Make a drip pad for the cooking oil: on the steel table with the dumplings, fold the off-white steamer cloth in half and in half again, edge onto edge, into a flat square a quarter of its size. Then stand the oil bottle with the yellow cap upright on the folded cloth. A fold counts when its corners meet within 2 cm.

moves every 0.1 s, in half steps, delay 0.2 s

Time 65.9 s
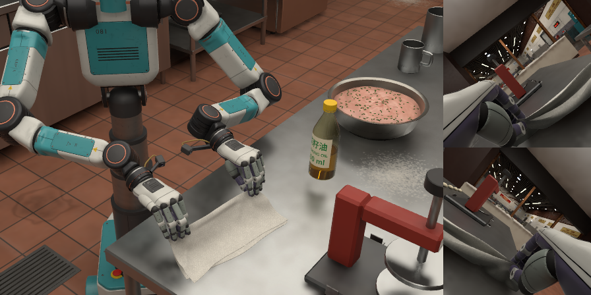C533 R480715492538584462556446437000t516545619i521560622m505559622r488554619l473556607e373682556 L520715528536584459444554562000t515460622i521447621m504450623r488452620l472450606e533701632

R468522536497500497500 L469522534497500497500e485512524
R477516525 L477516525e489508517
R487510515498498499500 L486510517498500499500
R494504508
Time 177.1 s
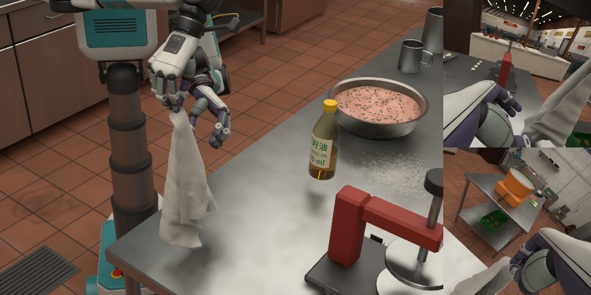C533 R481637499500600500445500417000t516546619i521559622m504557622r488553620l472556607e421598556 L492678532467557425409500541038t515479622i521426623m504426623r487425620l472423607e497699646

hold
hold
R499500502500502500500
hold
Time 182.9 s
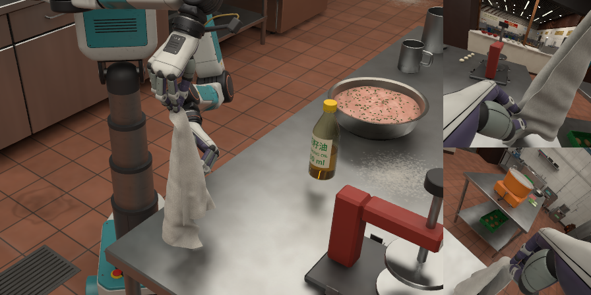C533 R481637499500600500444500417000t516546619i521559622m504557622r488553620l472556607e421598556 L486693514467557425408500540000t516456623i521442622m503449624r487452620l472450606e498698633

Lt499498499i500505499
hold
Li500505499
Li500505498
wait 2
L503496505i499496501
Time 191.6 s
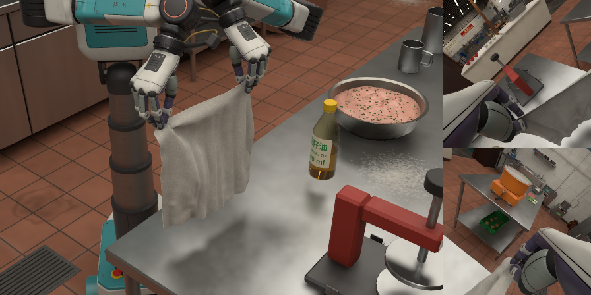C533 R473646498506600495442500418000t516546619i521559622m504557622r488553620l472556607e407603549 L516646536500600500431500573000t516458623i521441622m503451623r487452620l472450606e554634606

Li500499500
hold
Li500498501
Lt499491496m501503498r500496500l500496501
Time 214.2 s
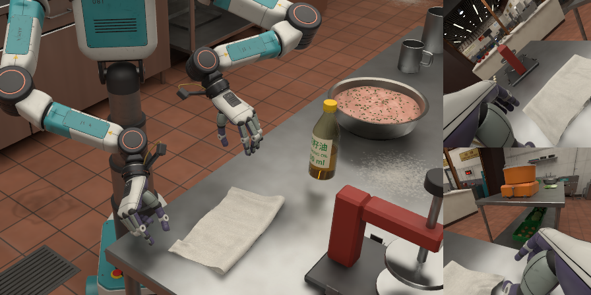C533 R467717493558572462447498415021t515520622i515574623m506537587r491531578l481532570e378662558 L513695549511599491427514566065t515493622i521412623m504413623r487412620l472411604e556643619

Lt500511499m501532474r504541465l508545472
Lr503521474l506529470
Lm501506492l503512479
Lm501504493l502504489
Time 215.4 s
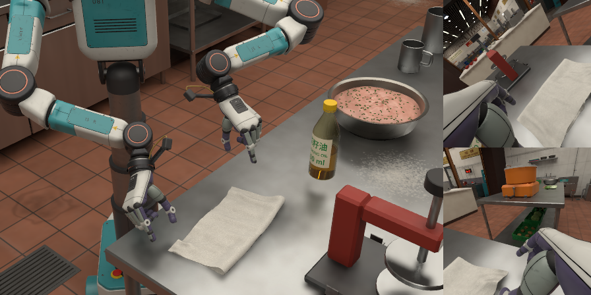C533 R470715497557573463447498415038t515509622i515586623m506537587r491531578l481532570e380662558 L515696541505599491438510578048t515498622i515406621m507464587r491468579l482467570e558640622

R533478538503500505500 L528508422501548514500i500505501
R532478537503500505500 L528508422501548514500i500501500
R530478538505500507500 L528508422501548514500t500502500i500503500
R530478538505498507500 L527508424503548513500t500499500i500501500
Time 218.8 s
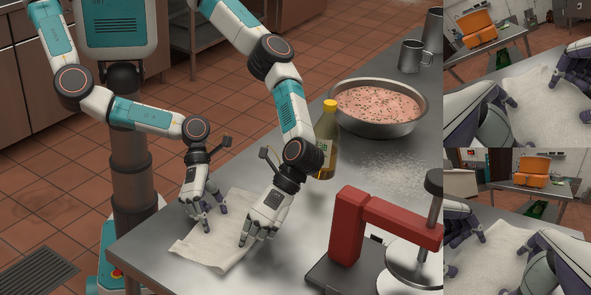C533 R499725514547584472449500414039t516508622i515588622m506537587r491531578l481532570e412665568 L520725501475596515551499586039t516492622i515413622m507464587r491468579l482467570e534653589

Rt497499500
hold
Rt496499500
Li499500500
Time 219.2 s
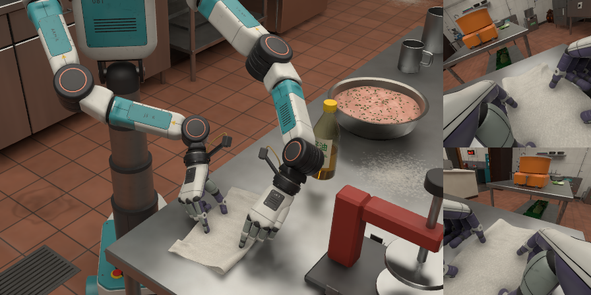C533 R499725514547584473450500414039t517508622i515588622m506537587r491531578l481532570e412665568 L520725501475596516551499586039t516493622i516413622m507464587r491468579l482467570e533653588

hold
Rt495498500 Lt498500501
hold
R500506500502500501500 L499512504500502500500
R500506500503500500500t495498500 L499512504501502498500t497499500
R498506499503500500500t497500500i500497500m500499500l501500500
Rt499506500i500492501m500498497r500499497l501500498
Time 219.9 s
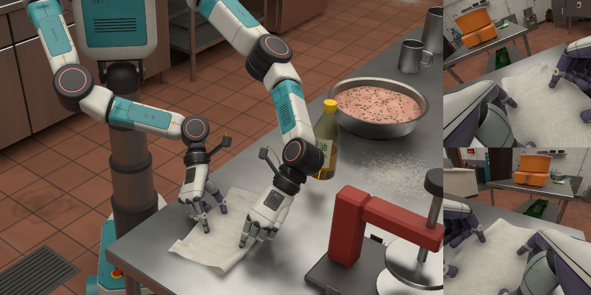C533 R499725514548584474450502414039t516508622i516588622m506537587r491531578l481532570e412665568 L520725501476596517551498586039t517492622i515412622m507464587r491468579l482467570e533653588

Rt500509500i500490501m500498496r500499496l502499496
Rm500498496r500499496 L499510502i501501500
Rt499504500i499496500m500498496r500499496l502499496 Li501502500
Rt499499500i499500500m500498496r500499496l501500497 Lt497500500i501502500
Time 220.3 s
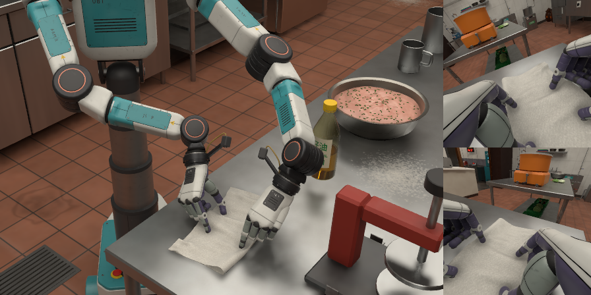C533 R499725514548584474450502414031t517513622i516582623m506535583r491531575l482531568e412665568 L520725501476596516551498586039t516492622i515412622m507464587r491468579l482467570e533653588

Ri499501500m500500497r500499496 Li500503500
Rm500501499r500500498l500501500 Li500504500
Rt498498500m500501502r500501500l500500502 L500510503t497499500i500505500
Rm500501503r500501502l500501503 Li500505500
Ri499501500m500501503l501501504 Lt497499500i500506501
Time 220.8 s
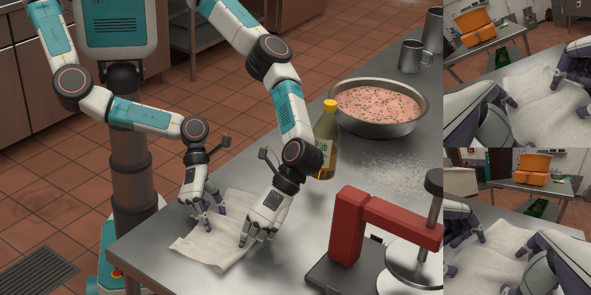C533 R499725514548584474450502414028t517514622i516581623m506534579r492530572l482531564e412665568 L520725501476596517551498586038t516493622i516415622m507464587r491468579l482467570e533653587

Rm500501503r500500502 Lt497498500i500507501
Lt498498500
Rr500500501l500500502 Li500505500
Rm500500501
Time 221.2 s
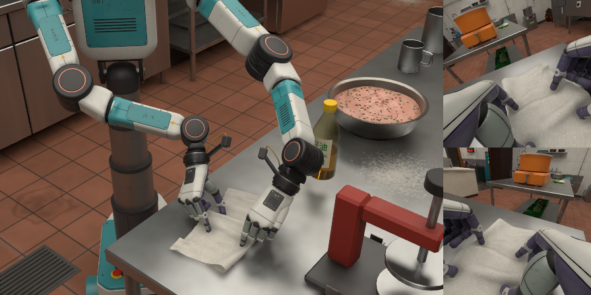C533 R499725514548584474450502414029t517514622i516581623m506535583r492531575l482532567e412665568 L520725501476596516551498586036t516492622i516419623m507464587r491468579l482467570e533653587

Rt499498500 Lt498500500i499502500
Ri499501500 Li499500500
Rm500501501l500501501
Lt499500500i500499499
Li500498499
Lt499501500i500497499
Li500499500
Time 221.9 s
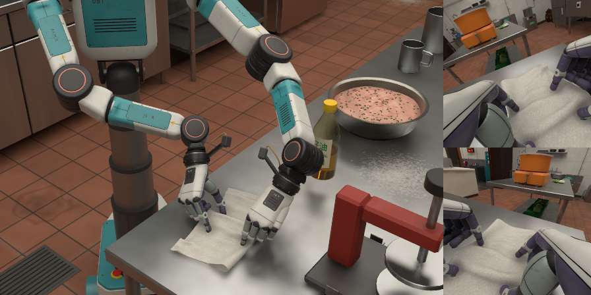C533 R499725514548584474450502414030t517513622i516581623m506536585r492531576l482532568e412665568 L520725501476596516551498586033t516491622i516422623m507464587r491468579l482467570e533653588

Li500501501
Li500503501
Li500501500
Li499499500
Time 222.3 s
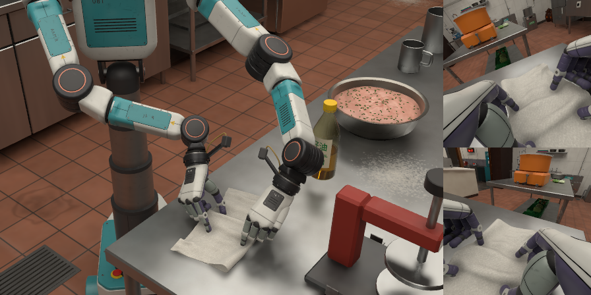C533 R499725514548584474450502414031t517513622i516581623m506536585r492531576l482532569e412665568 L520725501476596516551498586034t516492621i516422623m507464587r491468579l482467570e533653587

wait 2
Lt499500501i499498500
hold
Li500497499
Lt500501500i500497499
Li500496500
Lt499502500i499498500
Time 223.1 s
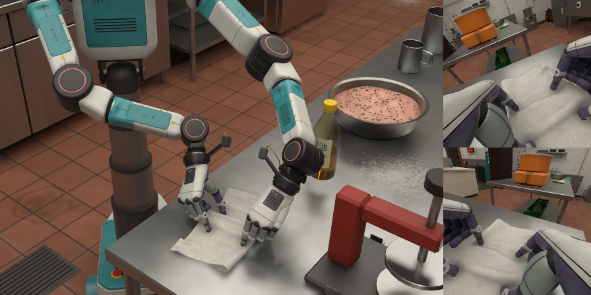C533 R499725514548584474450502414031t517513622i516581623m506536585r492531576l482532569e412665568 L520725501476596516551498586034t516491622i515421623m507464587r491468579l482467570e533653588

Li500499500
Lt499502500
Lt499502500
Li499500500
Lt499502500i500501500
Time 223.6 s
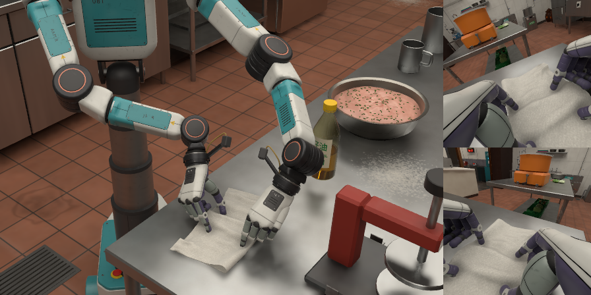C533 R499725514548584474450502414031t517513622i516581623m506536585r492531576l482532569e412665568 L520725501476596516551498586036t517492622i516418623m507464587r491468579l482467570e533653587

hold
Lt499502501i500502500
hold
Li500502500
Lt499501500i500503500
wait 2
Li500503500
hold
Li500503500
Li500503500
Lt498500500i500503500
Rt499502500i499498500 Lt499493499i500509500
R500506500500502500500t499508499i499492500m500499498r500500498l501499499 Lt499491499
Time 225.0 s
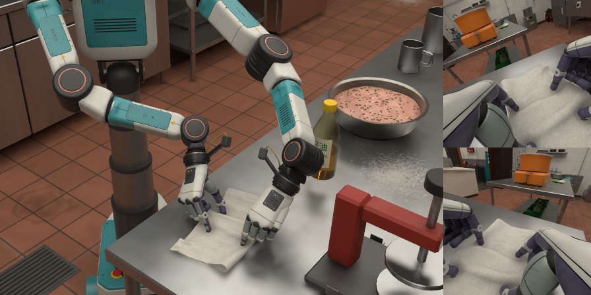C533 R499725514548584474450502414031t517513622i516581623m506536585r492531576l482532569e412665568 L520725501476596516551498586035t517493622i516422623m507464587r491468579l482467570e533653587

Rt499515498i500485499m500498496r500499496l501499496 L500512503500498500500t498498500i499501500
Rt500516498i501483499m500498496r500499496l502499496 Lt498499500i499494500
R500506500503500500500t500514497i501482497m500498496r500499496l502500496 Lt498498501i499494500
Rt500508499i500491498m500499496r500499496l502500496
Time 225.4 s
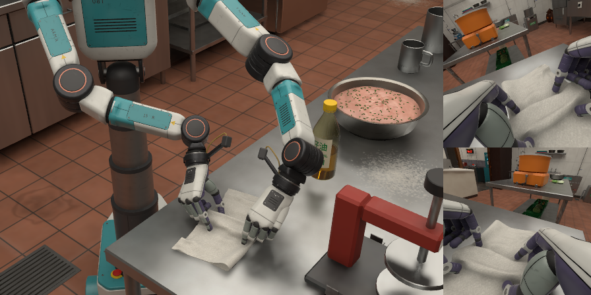C533 R499725514548584473449501414016t516523621i516573623m506535583r492530574l482531566e412665568 L520725501475596515551499586026t517487621i516427623m507464587r491468579l482467570e533654588

R500506500t500503500i500497499l501500498 L499510504t498498501i499498500
Rt499496501i499506501m500500501r500500501l501500502 Li499500500
Rt499490502i498512502m500502506r500501503l499501506 Lt498494500i500507500m500500498r500501498l500500499
Rt499488503i498514502m500503507l499501505 Lt499487498i501515499m500502496r500501496l501501496
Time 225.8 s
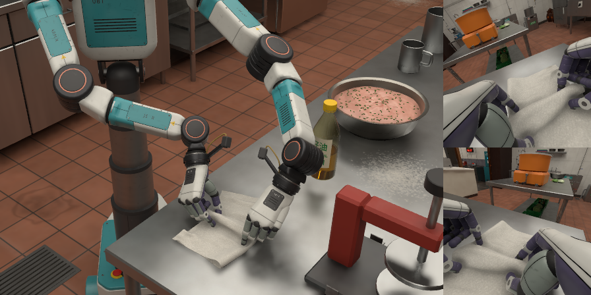C533 R499725514548584474449502414000t517532619i517561621m506533578r492529571l484531562e412665568 L520725501476596516550499586026t517485622i515423623m507464587r491468579l482467570e534653588

Rt499491502i498512501m500503506r499501503 L499512502t500481496i502520497m500502496
R498508496t499494501i498511500r499501503l500501502 Lt500483496i502518497m500502496r500501496l502501496
Rt498496501l500501502 Lt500491498i501509498m500502496r500501496l501501496
Ri498508500r500501502l500501502 Lt499501501i500499501m500502496r500501496
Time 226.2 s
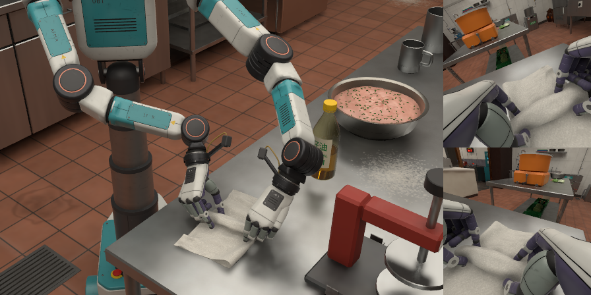C533 R499725514548584474449502414016t516522622i516570623m506536586r492531575l482532567e412665568 L520725501476596516550499586003t517471620i516439621m507466583r491469576l483468567e534654588

Rt498497501i498507500r500500501l500500502 L502506501501502498500t499504502i499495501m500501496r500501496l501501496
Rt499502500i499502500l500500502 Lt499505502i499494501m500501496r500501496l501500497
Rt499508499i500495500m500499498r500499498l501499500 Lt499500502i500499500m500500497r500501496
Rt500513497i501489499m500498496r500499496l501499496 L499508502502500501500m500499499r500500497l500499501
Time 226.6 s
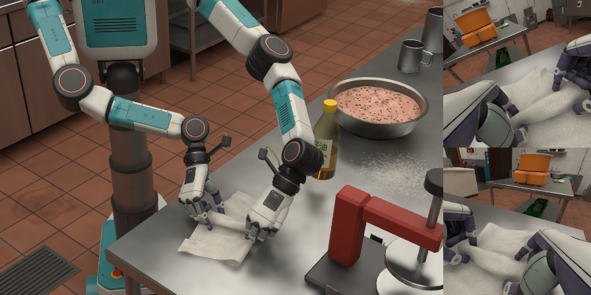C533 R499725514548584474449502414020t516521622i515575623m506537587r491531578l482532569e412665568 L520725501476596516551498586000t517467619i517444621m507468579r491471572l484470562e533654588

Rt500517495i501484498m500498496l502499496 Lm500499501r500499499
Rt500514496i501484498m500498496r500499496l502499496 L499510502t498501502i499497501m500498504r500499502
Rt501510497i501488497m500498496r500499496l501500496 Lt498500501i498493502m500497509r500498507l499499509
Rt500505499i500494498m500499496r500499496l501499496 Lt499493498i500501500m500498505r500499503l499499506
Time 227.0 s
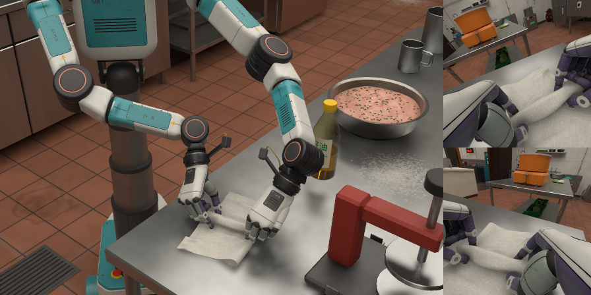C533 R499725514548584473449502414000t516535619i517564622m506535583r491530575l483531566e412665568 L521725501476596516551498586000t517466620i517443621m507467577r492471570l483469561e533654588

R500506500t500503500i500497499m500499496r500499496l501499496 Lt499487496i501510497m500501497r500500497l500500501
R500506500t500501500i500499500m500499496r500499496l501500496 Lt499491498i501507498m500502496r500501496l501501496
Rt500504499i500496499m500499496r500499496 Lt499496500i501503499m500501496r500501496l501500496
R500508500t500506499i500494499m500499496r500499496 L500510503t499498501i500501500m500501496r500501496l501500496
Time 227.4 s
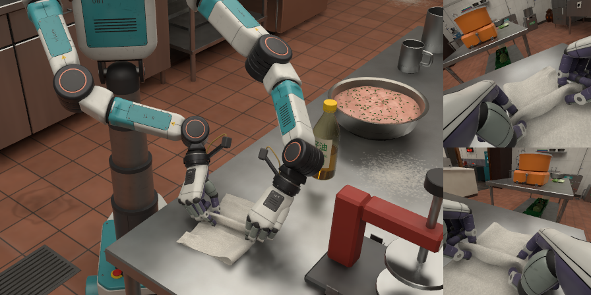C533 R499725514548584474449502414000t517540618i517557620m507533578r492529571l484530560e412665568 L520725501476596516551498586000t517460619i517443621m507466581r492470573l482469565e533654588

Rt500507498i501493498m500499496r500500496l500500499 L499512502t499500501i500500501r500501496l501500499
Rt500507498i501492498m500499496r500500496 Lm500500499r500500498l500500501
Rt500508497i501491497m500500497l500500499 Lt499496500i501505499m500499502r500500501l500500503
Rr500500497 Lt500490497i502511497m500500501r500500499l500500502
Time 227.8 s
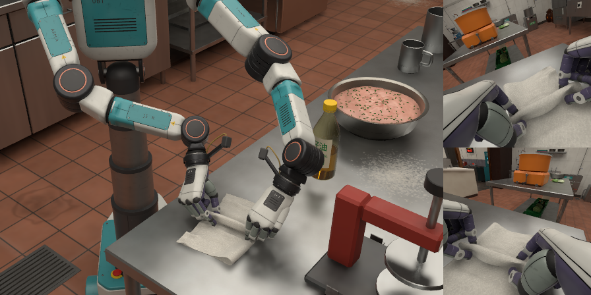C533 R499725514548584474449502414000t517541618i517557621m507532573r492528567l484531557e412665568 L520725501475596516551498586000t517459620i517442621m507467576r492471569l483469561e533654587

Rm500501498 L497510503t500485494i502516494m500501498r500500497l501500499
Rr500500497 Lt500485494i502517494m500501496r500501496l501500497
Lm500501496r500501496l501500497
Rr500501498 Lm500501496r500500496l501500497
Lm500500496
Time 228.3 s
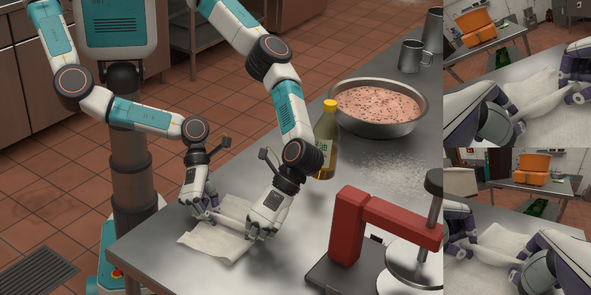C533 R499725514548584474449502414000t517541618i517557621m507533570r492528565l484531556e412665568 L520725501476596516551498586000t517458620i516442621m507467575r492471568l483469560e533654588

L499512502r500500497
Lm500500498r499500497l500500499
R498508499
Lm500500499
L499510502
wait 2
R497500497499498502500 L499502502500500500500
R497490495 L498492499497498500500
R496472489496496502500 L495474496494494501500
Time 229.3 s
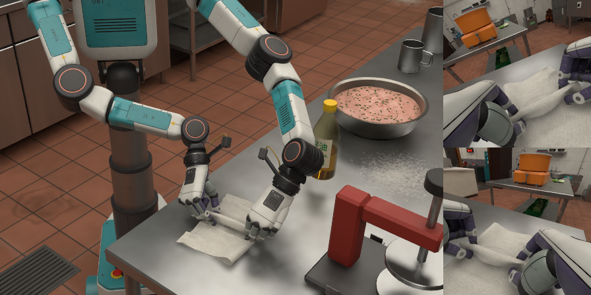C533 R499725514548584474449502414000t517541618i517557621m507533570r492529564l484531556e412665568 L520725501476596516551498586000t517457620i516442621m507467570r492471564l482469557e533654588

R497454487493492502500t500503499i501496499 L494454495493492502500
R496442486490490502500t500499501i500501501 L492442494492490504500
R493436481489488504500m500500501l500500502e473472470 L492436491489488504500
R488438474489486504500e470468467 L490438487486488504500
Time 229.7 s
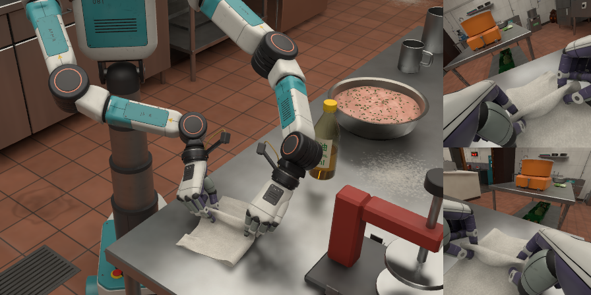C533 R499720512548583473453499412000t516541619i517557621m507533570r492529564l484531556e409664565 L520720500474596512548501588000t517457620i516441622m507467570r492471564l482469557e538652592

R484442466486486504500t500505500i501495499e467470470 L488442480486486504500
R480450455483484504500e466472472 L482450472485484506500
R477456447482482506500t500506499i501494498e462472474 L478456466482482506500
R475460443482480506500t500507498i501494498e458472475 L481460463481480507500
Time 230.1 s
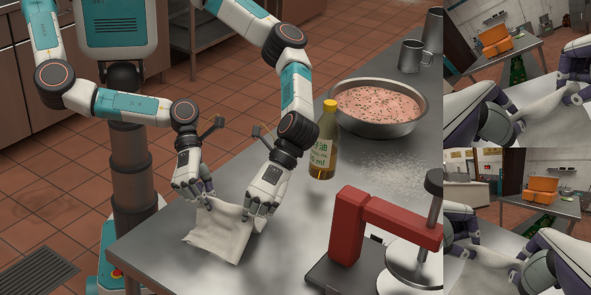C533 R496706506548582470462489408000t516541620i517558621m507533571r492529565l483531557e403658559 L517706497471596500539511592000t517457620i516441622m507467570r492471564l482469557e544648597

R472460443481478505500m500500501e457472477 L480460462481478507500
R471462442481478505500e461470478 L478462461479478506500
R472462440481480505500t500505499 L478462461481480505500
R475466445482482506500 L481466466483482504500
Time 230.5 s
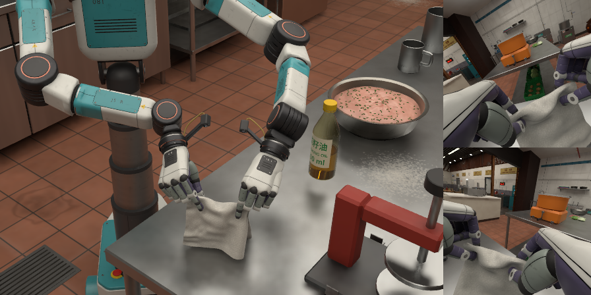C533 R491697494549580466477474406000t516543620i517559621m507533571r492529564l483531557e394651553 L513697488468593483523525594000t516457620i516441622m507467570r492471564l482469557e545647598

R477470455485484506500l501500502 L482472472483484504500
R483478467489490504500 L487480481489488504500
R490488481494494501500 L491486489493494502500
R496494492 L497492495e500496497
